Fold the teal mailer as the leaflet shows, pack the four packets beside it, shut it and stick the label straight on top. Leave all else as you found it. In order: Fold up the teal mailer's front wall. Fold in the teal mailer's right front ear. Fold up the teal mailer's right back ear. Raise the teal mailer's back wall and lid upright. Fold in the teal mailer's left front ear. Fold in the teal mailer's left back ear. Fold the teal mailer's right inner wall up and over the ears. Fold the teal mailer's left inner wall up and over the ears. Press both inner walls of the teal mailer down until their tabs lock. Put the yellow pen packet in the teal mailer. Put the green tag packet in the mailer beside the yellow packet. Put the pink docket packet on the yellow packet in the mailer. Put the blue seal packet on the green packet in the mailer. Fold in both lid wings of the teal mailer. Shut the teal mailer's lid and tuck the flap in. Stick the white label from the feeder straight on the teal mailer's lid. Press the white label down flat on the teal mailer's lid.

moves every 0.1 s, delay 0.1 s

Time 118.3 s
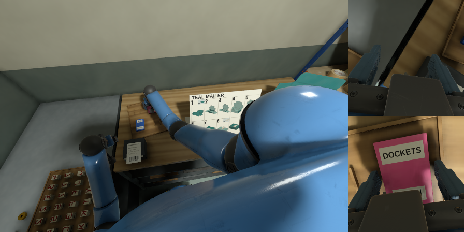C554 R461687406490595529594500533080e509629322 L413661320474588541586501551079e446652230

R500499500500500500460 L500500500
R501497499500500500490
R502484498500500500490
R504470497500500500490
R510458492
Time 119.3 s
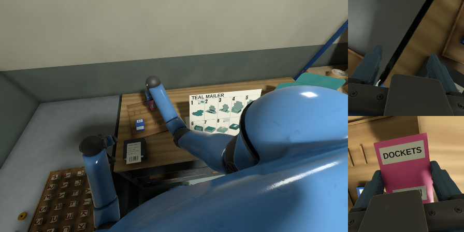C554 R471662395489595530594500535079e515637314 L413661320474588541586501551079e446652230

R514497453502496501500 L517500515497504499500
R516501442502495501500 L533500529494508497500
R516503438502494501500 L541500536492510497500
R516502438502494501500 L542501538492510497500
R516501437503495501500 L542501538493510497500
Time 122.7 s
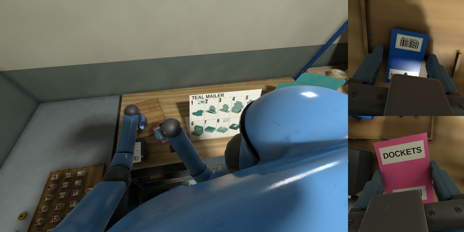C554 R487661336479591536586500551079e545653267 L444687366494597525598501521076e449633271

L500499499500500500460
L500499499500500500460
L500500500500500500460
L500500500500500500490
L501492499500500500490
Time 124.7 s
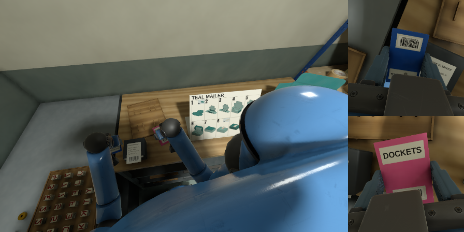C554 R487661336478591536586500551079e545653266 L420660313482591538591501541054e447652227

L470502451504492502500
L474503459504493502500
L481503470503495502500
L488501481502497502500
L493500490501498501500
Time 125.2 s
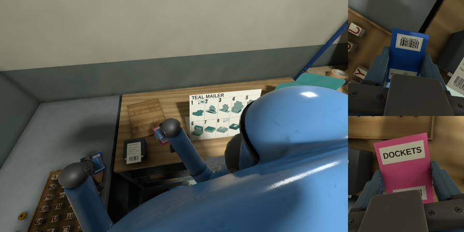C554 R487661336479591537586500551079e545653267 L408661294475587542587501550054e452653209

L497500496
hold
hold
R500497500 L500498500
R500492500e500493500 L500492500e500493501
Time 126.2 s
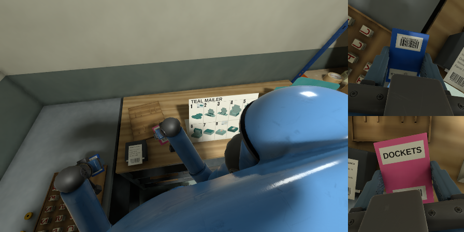C554 R487659336478591537586500551079e544653268 L408659293475587542586501551054e452653209

R500480500e500480500 L500480500e500480500
R501481500e501480499 L500481500e500480499
R501481500e501480499 L500481499e500480499
R500480500e500480500 L500480499e500480500
R500480500e500480500 L500480500e500480500
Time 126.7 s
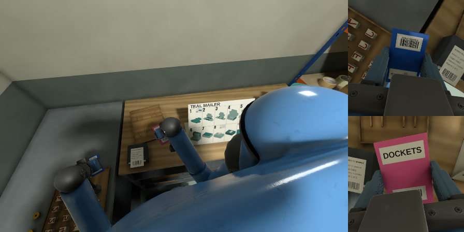C554 R487660336479591536586500551079e544653268 L408659293475587542586501551054e452653209

R500483500e502480498 L500483500e501480498
R500489500e504482496 L500488500e502482496
R500495499
hold
hold
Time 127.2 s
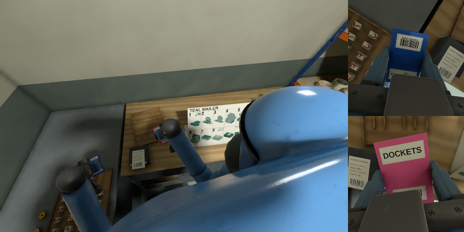C554 R487662336479591536586500551079e545653267 L407661293475587542586501551054e453653208

L500499500
hold
B499499499
B497495495
B492487489
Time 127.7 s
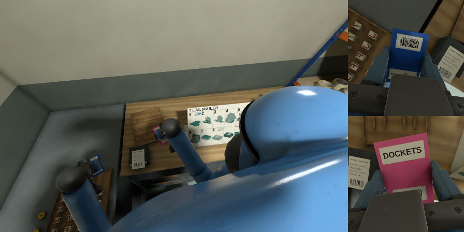C554 R487661336479591536586499551079e546653267 L408662293475587542586500551054e454653208

B487479482
B482473476
B479468472
B476464469
B475463467
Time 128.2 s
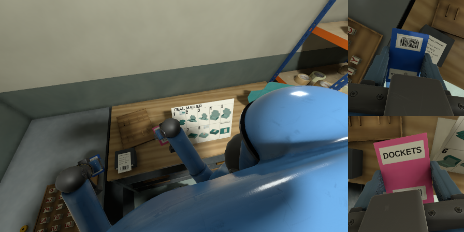C554 R487661335479591536586500551079e545653266 L407661293475587542586501551054e453653208

B475463466
B476465468
B478468471
B482473475
B486479481
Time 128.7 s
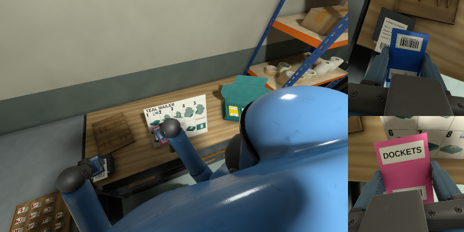C554 R487661336478591536586500551079e544653267 L407661293474587542586501551054e452653208

B491486488
B496493494
B500495496
B501490493
B500480487
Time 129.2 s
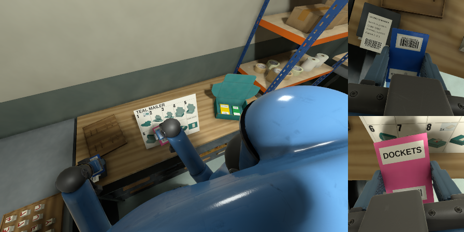C554 R488661336479591537586499551079e547653268 L408662293475587542586500551054e455653209

B499471481
B499464475
B499457471
B498452468
B498449465
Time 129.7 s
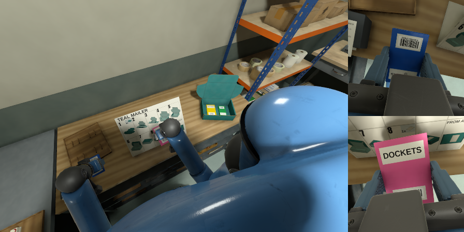C554 R487661335478591536586500551079e544653266 L407661293475587542586501551054e452653208

B498448463
B498446462
B498446463
B498448465
B498452467
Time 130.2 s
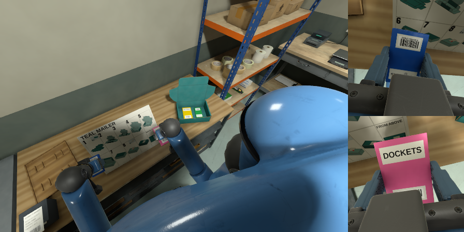C554 R487661335478591536586500551079e545653266 L407661293475587542586501551054e453653208

B498457470
L498500498500500500500 B499462474
L497500497 B499469479
B500478484
B500486490
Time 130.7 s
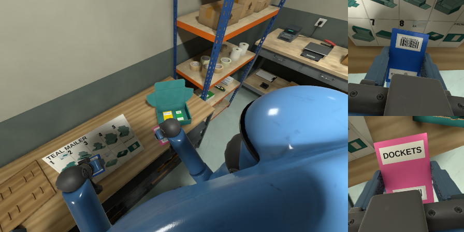C554 R487661335478591536586500551079e544653266 L407661293474587541586501551054e452653208

B501493495
B503493496
B509485491
B515473485
B521462479
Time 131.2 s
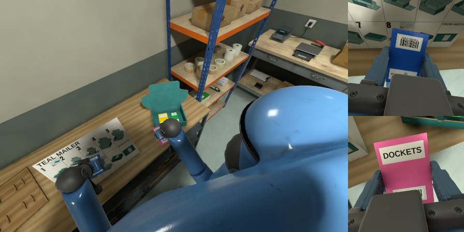C553 R488661337479590537586499551079e547653270 L408661294475587542586500551054e455653212

B525454475
B528448472
B529445470
B529446470
B527450472
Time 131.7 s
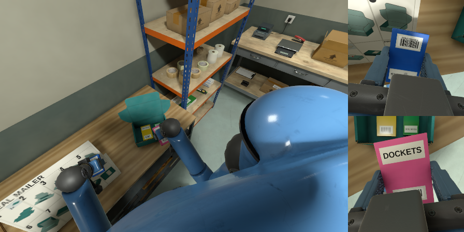C554 R487661335478591536586500551079e544653265 L407661292474588541586501551054e452653207

B524455474
B520463478
B515472484
B510483491
L498499496
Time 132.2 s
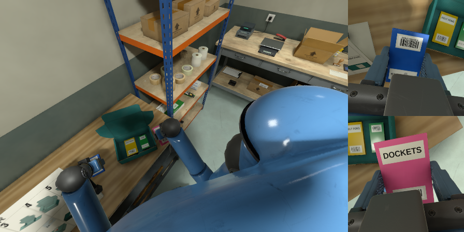C554 R486662335478591536586500551079e544653265 L407661292474588541586502551054e451653206

hold
hold
hold
hold
hold
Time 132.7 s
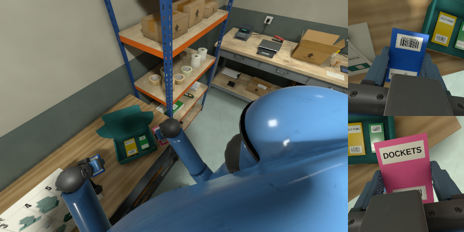C554 R487661336479591537586499551079e546653268 L408661293475587542586501551054e453653209

hold
hold
hold
hold
R478510500499501499500
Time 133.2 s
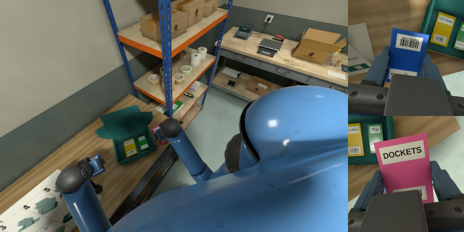C554 R487661336479591537586500551079e545653267 L408661293474587541586501551054e453653209

R456521502498502499500
R447525503497503499500
R446524503497503499500
R446523501497502499500
R447523499498502499500
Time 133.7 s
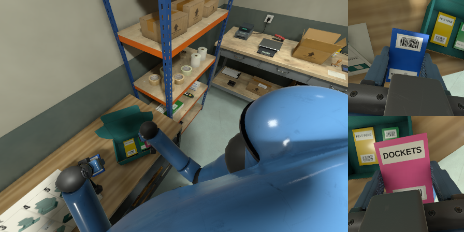C554 R460674336483593533588499547079e531652276 L408661293474587541586501551054e453653208

R449523498498503500500
R451523499498503500500
R451525500497502499500
R452525501497502499500
R462523501498502500500
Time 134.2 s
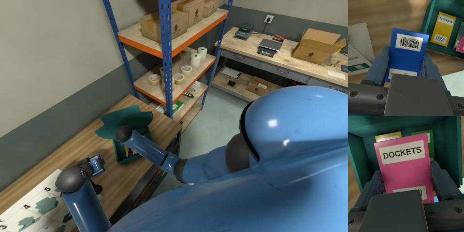C554 R433688337487595530591499542079e511646285 L408661293474587541586501551054e453653208

R474522500
R485530499499500501500
R494538500
R499539501
R501535502500500500500
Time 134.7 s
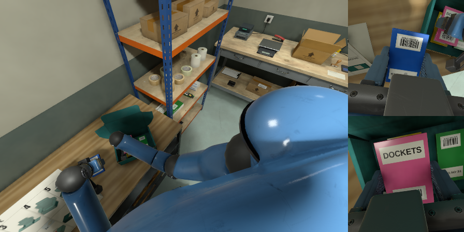C554 R425705337487595529591500541079e504643287 L408661293474587541586501551054e453653209

R501527501
R500519499
R500509499
hold
hold
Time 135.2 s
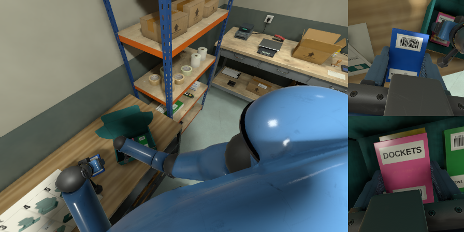C554 R425714337488595529591499541079e503642287 L408661293474587541586501551054e453653208

hold
hold
hold
hold
R501499500
hold
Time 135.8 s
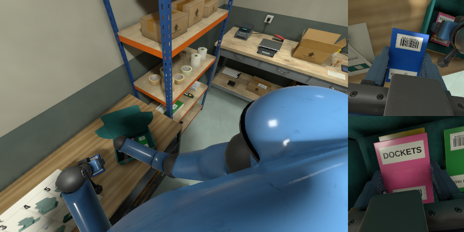C554 R425714337488595528591499541079e503642287 L408661293474587541586501551054e453653208

hold
hold
R500500500500500500514
R499500500500500500511
hold
hold
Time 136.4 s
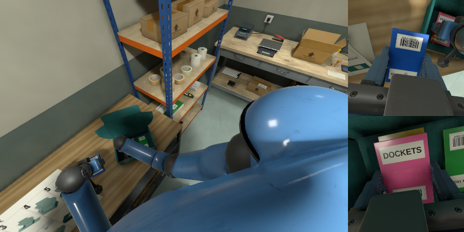C554 R425714337488595528591500541091e503642287 L408661293474587541586501551054e453653208

R501500500
hold
R501487499
R501464498
R502453498
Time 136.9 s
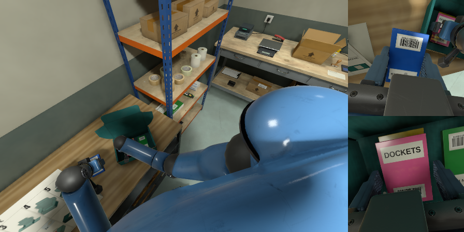C554 R425710337488595528591500541090e505643286 L408661293474587541586501551054e453653208

R504457498
R509469501500498500500
R516481506501493501500
R529489512501486501500 L508505511499501499500
R545492519502479502500 L523515529497502498500
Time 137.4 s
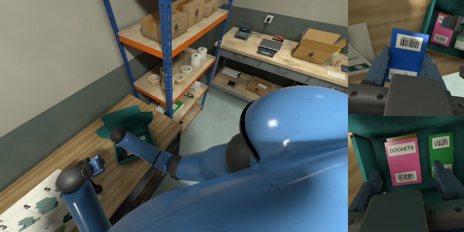C554 R429693338485595528589500546090e509645286 L408661293475587541586501551054e453653209

R555493523503475503500 L533523542495502498500
R558493523503473503500 L536525547495503498500
R558492523503473503500 L534524546495503497500
R558491523503473503500 L532522544495503496500
R553490522503473502500 L531521544495503496500
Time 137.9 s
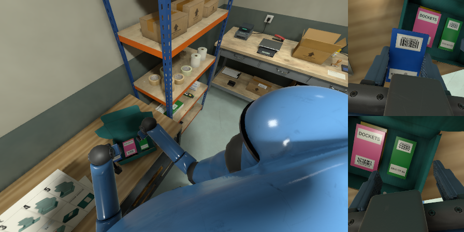C554 R460687350466592520555502584090e533652280 L424674316480592534588502547054e448652226

R545488522503472502500 L532523545495503497500
R533487521504472503500 L533525545495503497500
R520488520506471504500 L533525546496504497500
R512488518506471503500 L528523539496503497500
R508486518506471503500 L519520526497502497500
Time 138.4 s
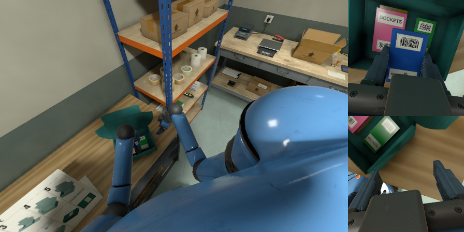C554 R478682361454588507509497600090e536652285 L441686339486596526591502542054e450648245

R505485517506471504500 L511525515
R503486516506472504500 L505536507
R501489511505480502500 L502541502
R501494505502491501500 L500539499
L499531498
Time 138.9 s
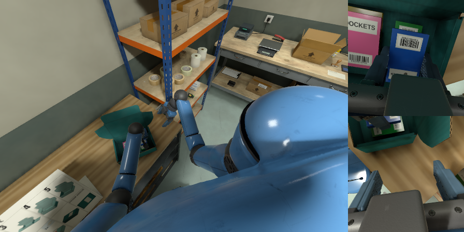C554 R481675369448585492461485591090e533647300 L447703347489597523591501541054e451644253

L499521498
L499511498
hold
hold
L500500500
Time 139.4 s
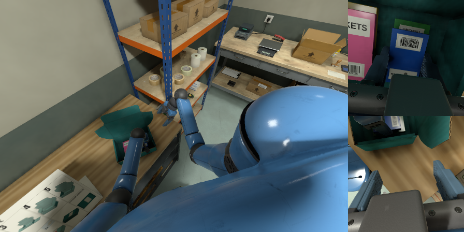C554 R481674370448585491459485590090e533647301 L446713346489597524591500541054e451644253

hold
hold
hold
hold
L501499501
hold
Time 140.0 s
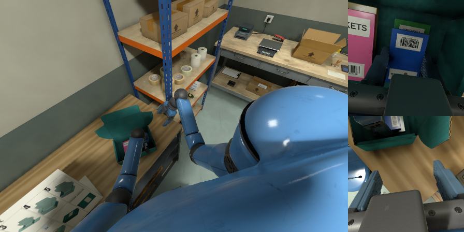C554 R481674370448585491460485590090e533647301 L447714346489597524591500541054e451644253

hold
hold
L500500499500500500514
L500500499500500500511
L500499500
hold
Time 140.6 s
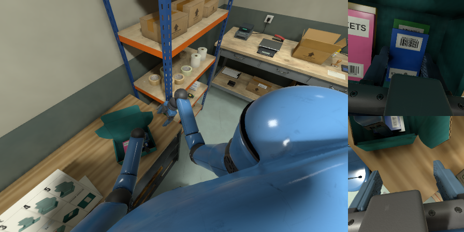C554 R481674370448585491460485590090e533647301 L447714347489597524591500541068e451644254

hold
hold
L500488499
L500466498
L500454497
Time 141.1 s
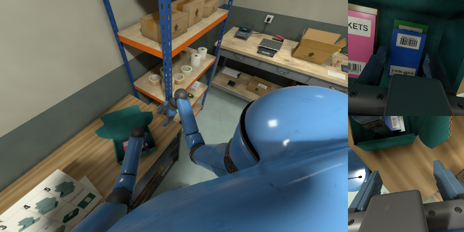C554 R481674370448585491460485590090e533647301 L447707346489596524591500541065e451645252

L499455496
L494465496501506500500
L486479495502516500500
L479490493504523500500
R499500500 L474494493505526500500
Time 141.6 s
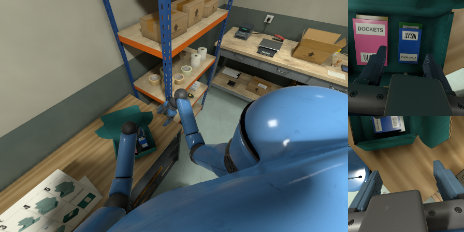C554 R481674370448585491460485590090e533647301 L441691344495595529598499521065e448647247

L474495492505527499500
L475495491505527499500
L476496491505527500500
L477495492505527500500
L477494491505527500500
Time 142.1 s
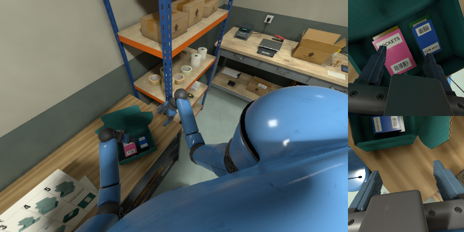C554 R481674370448585491460485590090e533647301 L428688339513592536595498470065e442648243

L475494491505527500500
L473494491505526500500
L472493492505526500500
L467491491505524500500
L459487489506519502500
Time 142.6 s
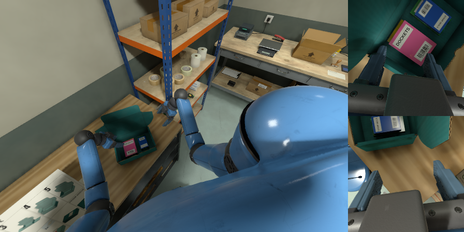C554 R481674370448585491460485590090e533647301 L412684334532588534570503428065e432646246

L454484486507516503500
L453483484506516503500
L455484485506515503500
L460486488505513502500
L469490491504510502500
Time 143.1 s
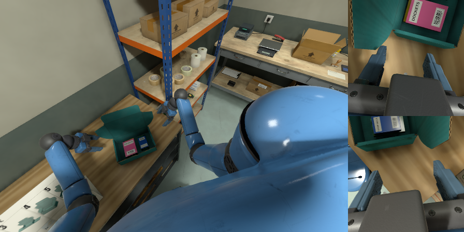C554 R481674370448585491460485590090e533647301 L390677327537586535548515414065e421642248

L480493495502507502500
L490496498501504501500
hold
hold
hold
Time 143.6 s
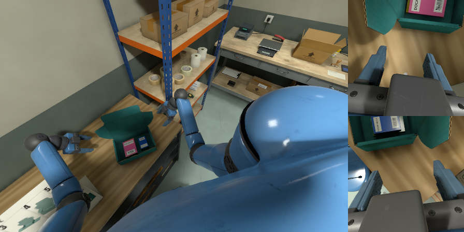C554 R481674370448585491460485590090e533647301 L382674325539586534539518410065e415638249

hold
R493499513496500497460 L495500512494499497479
R487499525491499495460 L491499525489499494500
R483499529489499494460 L490499530487499494500
R481501526489499494500 L494502528488499494500
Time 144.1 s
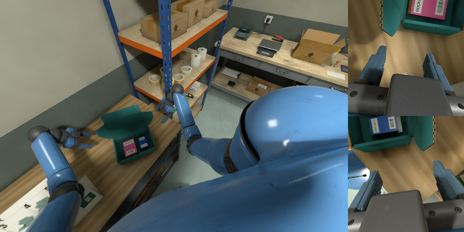C554 R476674378454587481458498591090e528640315 L379674334545586523541503409058e407627262

R478500513493500496500 L505501521492499496500
R477499498498500499466 L516500514
R478499489 L522500509
R480499487 L523499507501500501500
R486501492 L516500505
